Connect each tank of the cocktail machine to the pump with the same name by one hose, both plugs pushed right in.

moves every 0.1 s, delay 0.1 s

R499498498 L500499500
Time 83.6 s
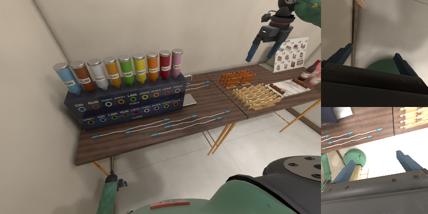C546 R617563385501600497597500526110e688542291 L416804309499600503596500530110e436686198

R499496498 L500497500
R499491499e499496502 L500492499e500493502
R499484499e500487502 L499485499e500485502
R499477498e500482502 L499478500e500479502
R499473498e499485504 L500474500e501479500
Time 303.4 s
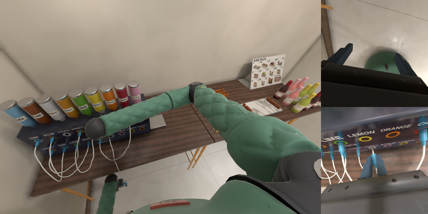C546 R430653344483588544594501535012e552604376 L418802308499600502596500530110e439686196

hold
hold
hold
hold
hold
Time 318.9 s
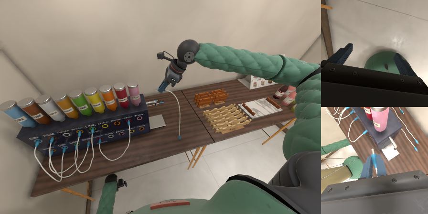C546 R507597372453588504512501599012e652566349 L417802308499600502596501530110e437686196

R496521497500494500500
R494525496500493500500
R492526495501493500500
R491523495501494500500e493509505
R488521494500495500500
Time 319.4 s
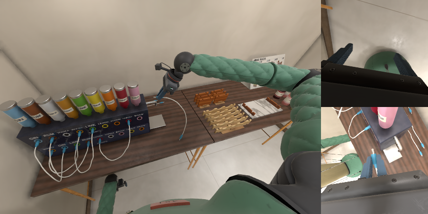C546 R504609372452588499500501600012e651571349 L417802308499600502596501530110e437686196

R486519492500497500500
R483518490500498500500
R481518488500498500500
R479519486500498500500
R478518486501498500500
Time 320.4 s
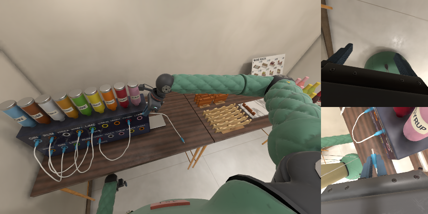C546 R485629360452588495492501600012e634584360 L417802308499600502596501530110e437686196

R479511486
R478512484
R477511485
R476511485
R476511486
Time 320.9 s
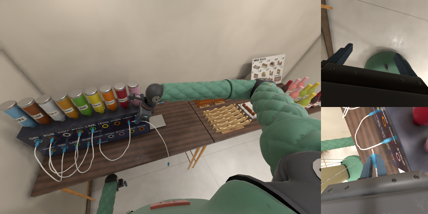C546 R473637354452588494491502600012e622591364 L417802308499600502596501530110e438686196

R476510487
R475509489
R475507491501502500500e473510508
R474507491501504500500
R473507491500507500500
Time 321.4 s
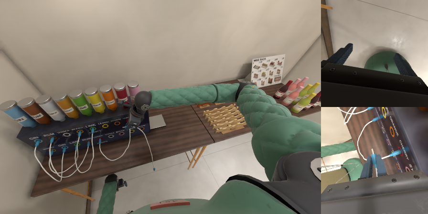C546 R460642348452588496493501600012e609598369 L417802308499600502596501530110e438686196

R473508491500510500500
R473507492500511500500
R473507492500511500500
R472507492501511500500
R474505493501511500500e468514502
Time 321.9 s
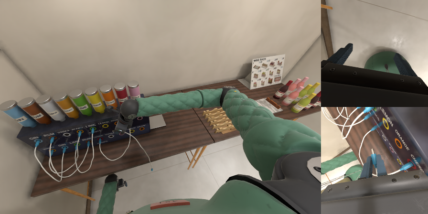C546 R446647344453588504511502599012e593607371 L417802308499600502596501530110e438686196

R480503494500508500500
R486502496500506500500
R494500498
hold
hold
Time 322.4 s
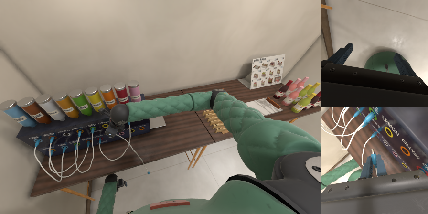C546 R438648342453588510523501597012e581612371 L418802308499600502596500530110e438686196

hold
hold
R501499500
hold
hold
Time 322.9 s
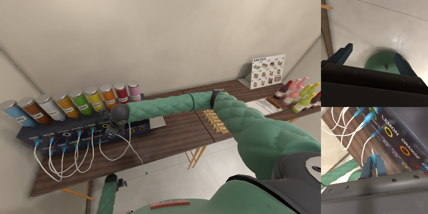C546 R438648342453588510522501597012e581612371 L418802308499600502596500530110e438686196

hold
hold
hold
hold
hold
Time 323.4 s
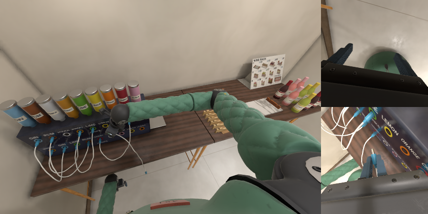C546 R438648342453588510522501597012e581612371 L418802308499600502596500530110e438686196

hold
hold
hold
hold
hold
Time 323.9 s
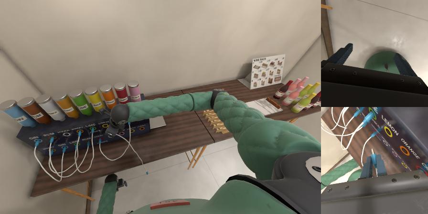C546 R438648342453588510522501597012e581612371 L418802308499600502596500530110e438686196

hold
hold
hold
hold
hold
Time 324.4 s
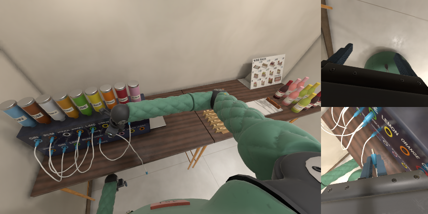C546 R438648342453588510522501597012e581612371 L418802308499600502596500530110e438686196

hold
hold
hold
hold
hold
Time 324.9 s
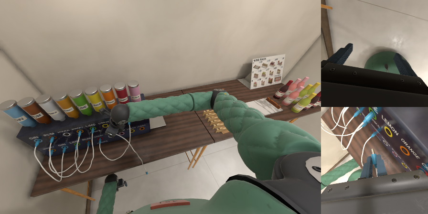C546 R438648342453588510522501597012e581612371 L418802308499600502596500530110e438686196

hold
R501497499
R503490499
R506481500
R511473502
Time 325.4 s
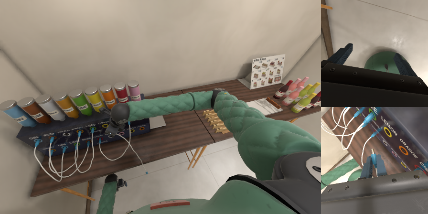C546 R439646342453588510522501597012e582611371 L418802308499600502596500530110e438686196

R514468504
R516468505
R516468505e515478506
R516469505
R516470505
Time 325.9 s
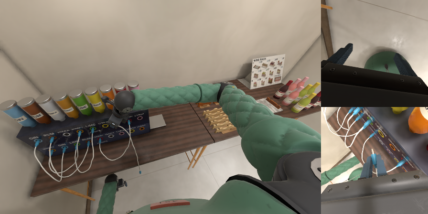C546 R446630345453588510522501597012e588602374 L417802308499600502596500530110e438686196

R517472505
R519474505
R520473506
R521473507500499500500
R522473508
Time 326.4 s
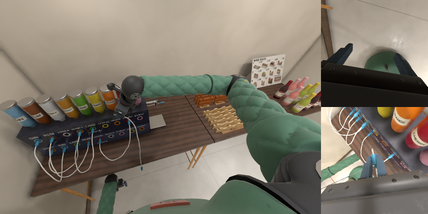C546 R456616348453588510522501598012e597593375 L417802308499600502596500530110e438686196

R524474509500499500500
R526475510
R526478509500499500500e530482493
R526479510
R526481511500499500500
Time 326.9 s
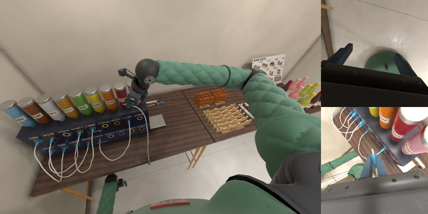C546 R470603354453588509521501598012e612583372 L417802308499600502596500530110e438686196

R527484512
R528487512500499499500
R528493512
R526496512500499500500
R525498513500499500500
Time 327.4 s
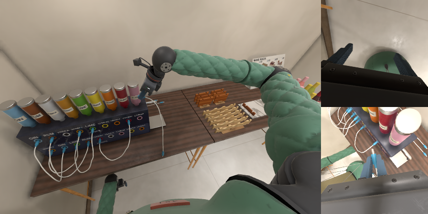C546 R485597361453588508519501598012e628577365 L417802308499600502596501530110e438686196

R525498514500498500500
R524499515
R523499516500499500500e523494484
R523500518501499499500
R523499518
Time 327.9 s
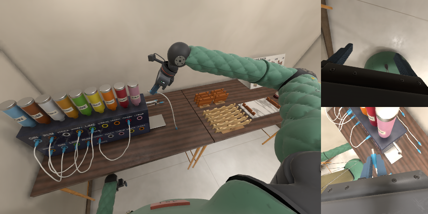C546 R498597370452588507516502599012e643574355 L417801308499600502596501530110e437686196

R523499520500499500500
R523499521500498500500
R523499523
R523498524500499500500
R522499524500499500500
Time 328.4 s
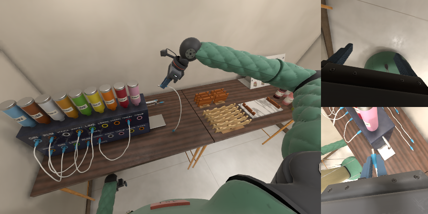C546 R511597382452588506514501599012e653572347 L417801308499600502596501530110e437686196

R522500525e510495490
R522500526501499499500
R523499528501498500500
R521500528500498500500
R521499528
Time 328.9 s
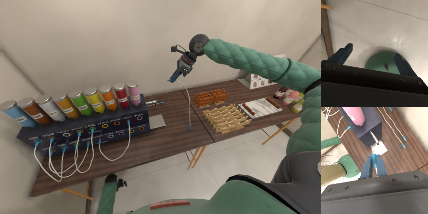C546 R524598397452588504511501599012e658570341 L417802308499600502596501530110e437686196

R521499529500499499500
R521500528
R516500522501499500500
R510499515
R504498507
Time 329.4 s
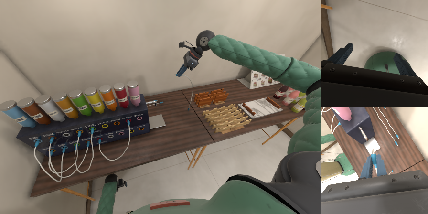C546 R534599411452588503509501600012e660570339 L416802308499600502596501530110e437686196

hold
hold
hold
hold
R500499499
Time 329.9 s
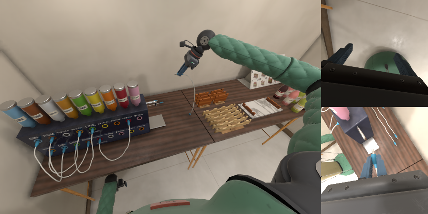C546 R535599412452588504509501600012e660570339 L416802308499600502596501530110e437686196

hold
hold
R499498498
hold
hold
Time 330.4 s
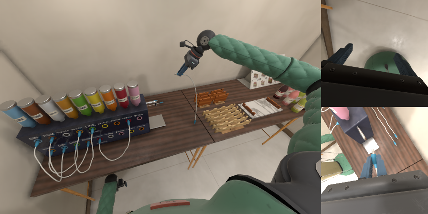C546 R535599412452588504509501600012e660570339 L416802308499600502596501530110e437686196

hold
hold
hold
hold
hold
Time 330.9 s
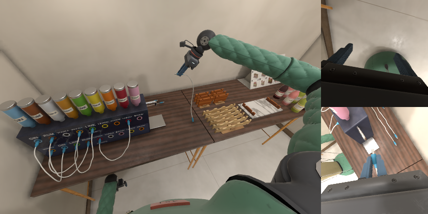C546 R535599412452588504509501600012e660570339 L416802308499600502596501530110e437686196

hold
hold
hold
hold
hold
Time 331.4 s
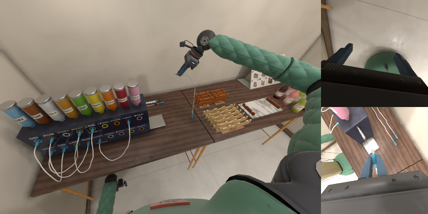C546 R535599412452588504509501600012e660570339 L416802308499600502596501530110e437686196

hold
hold
hold
hold
hold
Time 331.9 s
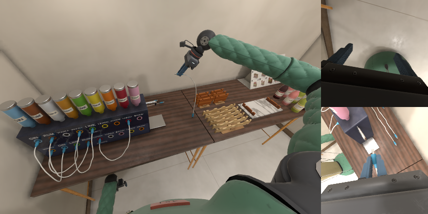C546 R535599412452588504509501600012e660570339 L416802308499600502596501530110e437686196

hold
hold
hold
hold
hold
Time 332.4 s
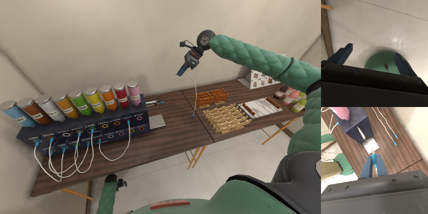C546 R535599412452588504509501600012e660570339 L416802308499600502596501530110e437686196

hold
hold
hold
hold
hold
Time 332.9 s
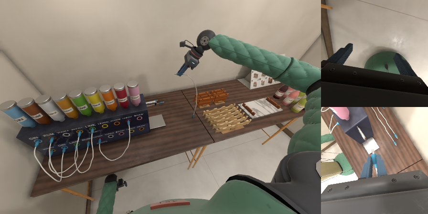C546 R535599412452588504509501600012e660570339 L416802308499600502596501530110e437686196

hold
hold
hold
hold
hold
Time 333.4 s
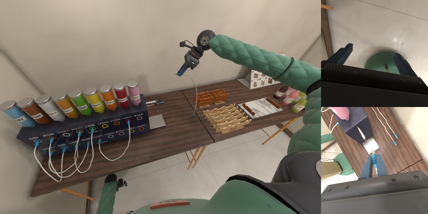C546 R535599412452588504509501600012e660570339 L416802308499600502596501530110e437686196

hold
hold
R494503496500499500500
R490508494500497500500
R486512492500496500500e492505508
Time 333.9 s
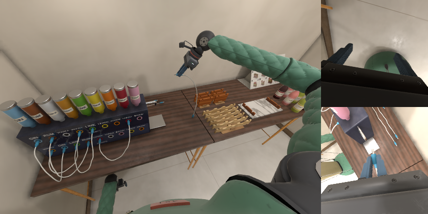C546 R534600412452588503508501600012e660571340 L416802308499600502596501530110e437686196

R483513491500496500500
R482514489500496500500
R483515487500496500500
R484515487500496500500
R483515487500496500500
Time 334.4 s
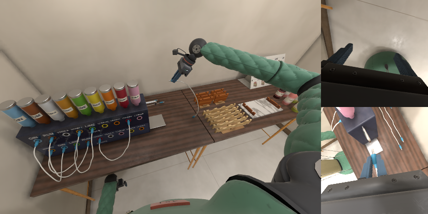C546 R526608407452588499500501600012e656573343 L417801308499600502596501530110e437686196

R484514487500496500500
R485515487500496500500
R486515487500497500500
R487514486500497500500
R488513485500497500500
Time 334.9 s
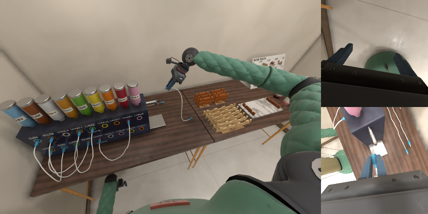C546 R518617402452588496494501600012e652578346 L417801308499600502596501530110e437686196

R487514483500497500500
R487514482500498500500
R488514482500498500500e494505503
R489514481501497500500
R489513481501497500500
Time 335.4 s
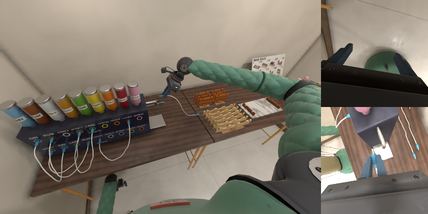C546 R512626393452588493489501599012e650583347 L417802308499600502596501530110e437686196

R489513480500497500500
R489512480
R488511480500498500500
R487510480500497500500
R488509480
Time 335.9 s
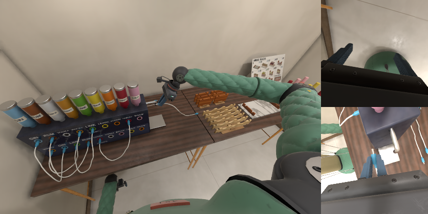C546 R506633384453588491484501599012e648587347 L417802308499600502596501530110e437686196

R488508480500498500500
R488508479
R488508478500498499500
R488507477
R487506477500498500500
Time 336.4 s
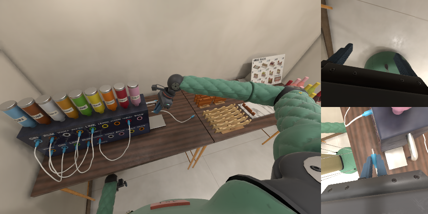C546 R499639373453588489480501598012e644591349 L417802308499600502596501530110e437686196

R487505477
R488505478500498500500
R491503481
R494502486500499500500e495502504
R497500492
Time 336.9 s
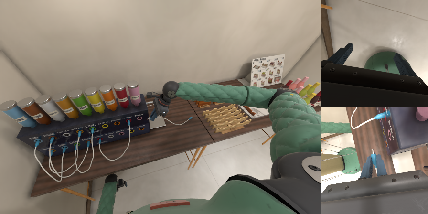C546 R494642363454588488478501598012e641595351 L417802308499600502596501530110e437686196

hold
hold
hold
hold
hold
R498498498
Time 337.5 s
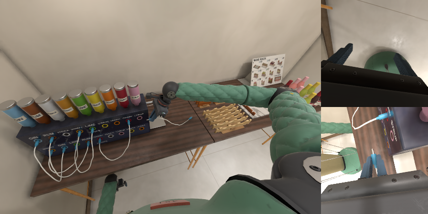C546 R494641362453588488477502597012e640594351 L417801308499600502596501530110e437686196

hold
R498499498
hold
hold
hold
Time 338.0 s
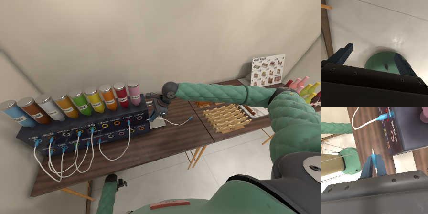C546 R493641362453588488477501597012e640594351 L417801308499600502596501530110e437686196

hold
hold
hold
R499498499
hold
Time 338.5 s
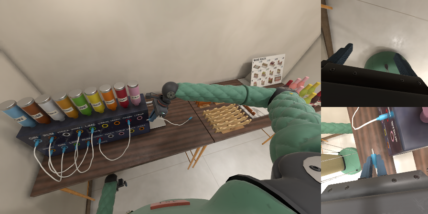C546 R493641362453588488477501597012e640594351 L417801308499600502596501530110e437686196

hold
hold
hold
hold
hold
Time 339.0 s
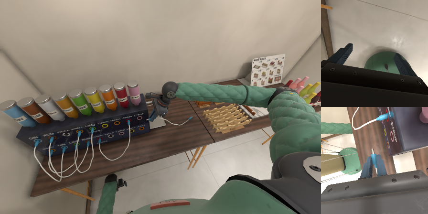C546 R493641362453588488477501597012e640594351 L417801308499600502596501530110e437686196

R493499495500502500500
R486499490500503500500
R478500487501505500500
R473500487501506500500
R472499486500507500500
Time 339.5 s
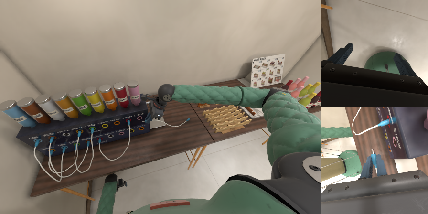C546 R486642358453588491483501599012e636597354 L417801308499600502596501530110e437686196

R473499486500507500500
R473499486500506500500
R473500487500506500500
R473501488500507500500
R473501489501507500500
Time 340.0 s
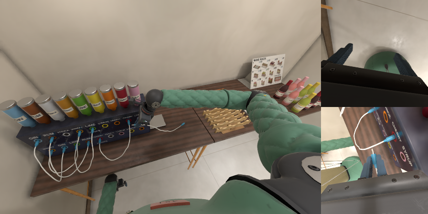C546 R472642352452588496495502600012e622605359 L417801308499600502596501530110e438686196

R473500489501507500500e470510509
R472500490500507500500
R472501492500509500500
R471503492500512500500
R469503492501514500500
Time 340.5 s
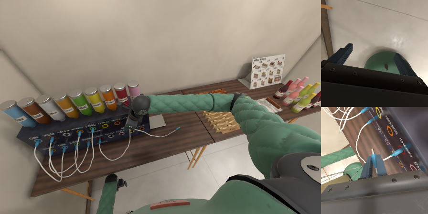C546 R458644347452588504510502599012e606612364 L417802308499600502596501530110e438686196

R468503492501515500500
R469505493500515500500
R471507493500515500500
R476507495501515500500
R482507496501515500500
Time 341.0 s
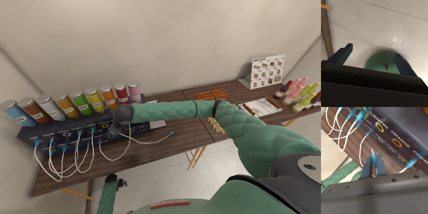C546 R442647343455588516537501593012e585623364 L418802308499600502596500530110e438686196

R487506498500515500500
R490505499500515500500e479511495
R493504500500515500500
R494505501500514500500
R494505502500515500500
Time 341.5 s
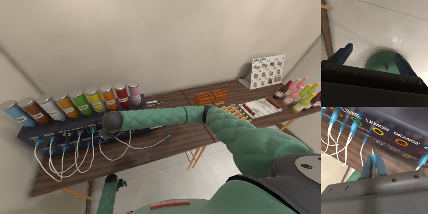C546 R435651342461588528561502579012e573630361 L418802308499600502596500530110e438686196

R495505502501515500500
R495506501501515500500
R495506500500514500500
R496507501500514500500
R497509502500514500500e486509493
